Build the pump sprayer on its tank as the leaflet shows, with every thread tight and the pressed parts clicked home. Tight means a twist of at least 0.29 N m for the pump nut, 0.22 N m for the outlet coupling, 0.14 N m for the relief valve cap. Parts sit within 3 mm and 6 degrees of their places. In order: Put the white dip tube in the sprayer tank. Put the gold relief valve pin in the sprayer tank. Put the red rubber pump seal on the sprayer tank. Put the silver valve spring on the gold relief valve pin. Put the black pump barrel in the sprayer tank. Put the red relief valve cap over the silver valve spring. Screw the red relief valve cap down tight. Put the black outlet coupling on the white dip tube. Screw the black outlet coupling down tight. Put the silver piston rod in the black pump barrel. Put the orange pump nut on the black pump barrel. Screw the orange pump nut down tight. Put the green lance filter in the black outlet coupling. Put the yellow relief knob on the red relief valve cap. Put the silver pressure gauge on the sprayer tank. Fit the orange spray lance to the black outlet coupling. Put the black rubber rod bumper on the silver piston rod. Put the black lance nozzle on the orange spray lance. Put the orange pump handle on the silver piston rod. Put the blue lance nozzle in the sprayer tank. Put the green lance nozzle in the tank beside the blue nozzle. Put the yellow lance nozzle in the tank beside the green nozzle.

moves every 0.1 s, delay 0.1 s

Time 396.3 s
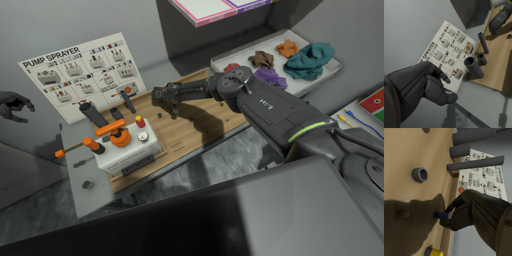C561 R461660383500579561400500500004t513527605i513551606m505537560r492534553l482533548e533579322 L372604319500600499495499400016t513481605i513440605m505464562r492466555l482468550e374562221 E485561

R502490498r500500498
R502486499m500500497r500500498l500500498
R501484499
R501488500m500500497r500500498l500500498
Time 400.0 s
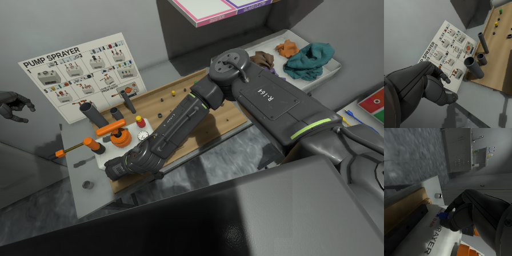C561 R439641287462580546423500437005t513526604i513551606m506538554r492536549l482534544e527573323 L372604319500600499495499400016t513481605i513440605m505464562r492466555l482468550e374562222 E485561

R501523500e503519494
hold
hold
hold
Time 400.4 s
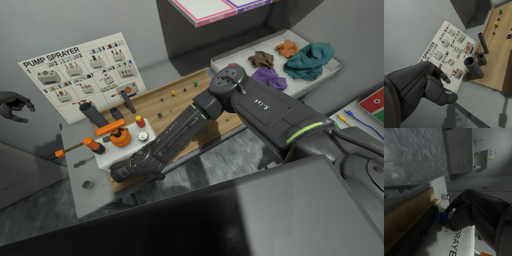C561 R439647288461580546424500436005t513526604i513551606m506538554r492536549l482534544e528578321 L372604319500600499495499400016t513481605i513440605m505464562r492466555l482468550e374562222 E485561

hold
R503501500500500502500
R504502500500500503500
R503504499
R502504499
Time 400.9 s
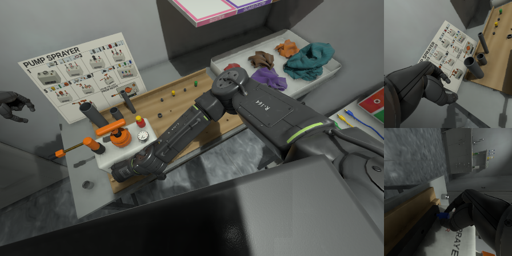C561 R439647288459579546424498436005t513526604i513551606m506538554r492536549l482534544e530580321 L372604319500600499495499400016t513481605i513440605m505464562r492466555l482468550e374562222 E485561

R501505499
R501504499
R501503499
hold
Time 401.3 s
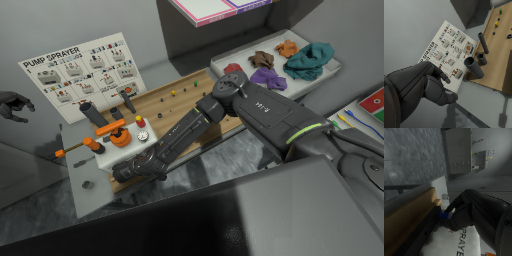C561 R439649288459579546424498436005t513526604i513551606m506538554r492536549l482534544e530582321 L372604319500600499495499400016t513481605i513440605m505464562r492466555l482468550e375562222 E485561

hold
hold
R501503499
R501505499
R502505499
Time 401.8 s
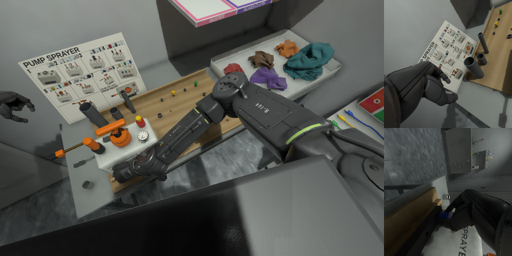C561 R439650288459579546423498436005t513526604i513551606m506538554r492536549l482534544e530583320 L372604319500600499495499400016t513481605i513440605m505464562r492466555l482468550e374562222 E485561

hold
hold
hold
Rt501506499i501494499
Rt500502500i500498500
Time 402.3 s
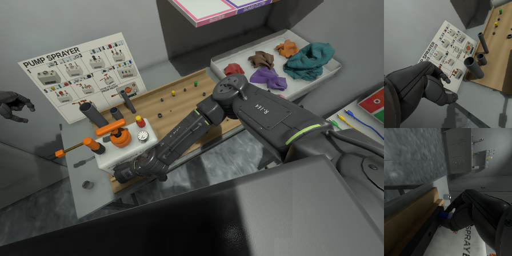C561 R439651287459579546424498436006t513526605i513552606m506538554r492536549l482534544e531583320 L372604319500600499495499400016t513481605i513440605m505464562r492466555l482468550e374562222 E485561

Rt500499500i500501500
Rt500499500
Rt500498499i500502499
Rt500497500i500502500
Rt500494500i499507500m500500501r500500501l500500501
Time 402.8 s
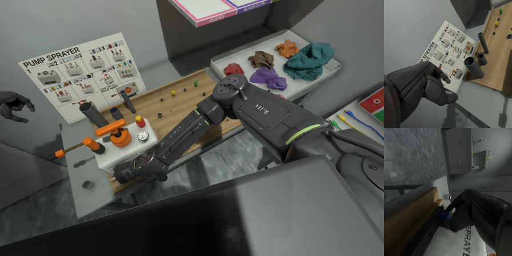C561 R439651288459579546424498436009t512524604i513554605m506538554r492536549l482534544e531583320 L372604319500600499495499400016t513481605i513440605m505464562r492466555l482468550e374562222 E485561

Ri500506500m500499504r500500502l500498502
Rm500500504r500498505l500499504
Rm500499505
R501498499m500500504r499500503l500500503
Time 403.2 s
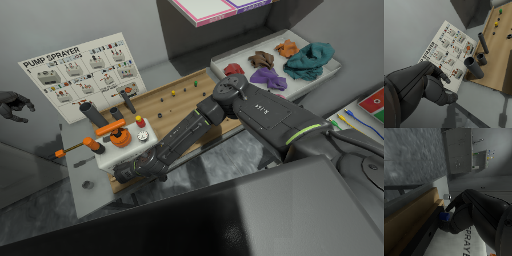C561 R439651288459579546424498436017t512519604i513560605m506537558r492534553l482533547e531583320 L372604319500600499495499400016t513481605i513440605m505464562r492466555l482468550e374562222 E485561

R501488499m500499504r500500502
R503476499500501500500m500500502
R511461501500505500500l500500501
R523454502501509500500m500500501r500499501e515475514
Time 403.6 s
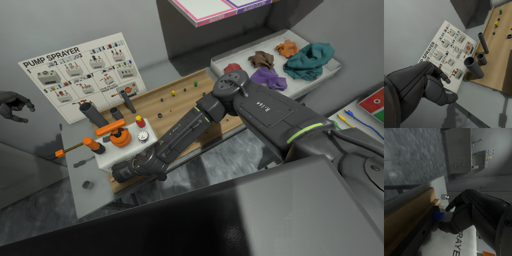C561 R440644288460579547422498437017t512519604i513560605m506537562r492534555l482533549e531579322 L372604319500600499495499400016t513481605i513440605m505464562r492466555l482468550e375562222 E485561

R538455507502513501500e528478515
R551462514503515501500
R559472524503517500500
R562480533503517500500
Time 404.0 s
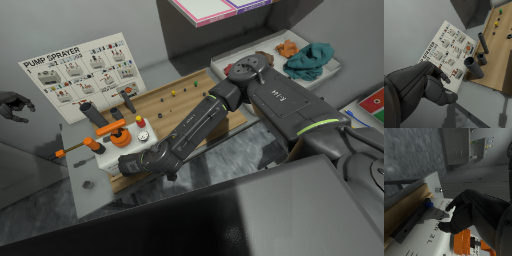C561 R456630292468578554413499451017t512519604i513560605m506536562r492533555l482533549e544573327 L372604319500600499495499400016t513481605i513440605m505464562r492466555l482468550e374562222 E485561

R559488543503518500500e563488503
R555494550503517500500e562486498
R550499555502517499500e559484495
R547503558502516499500e556485491
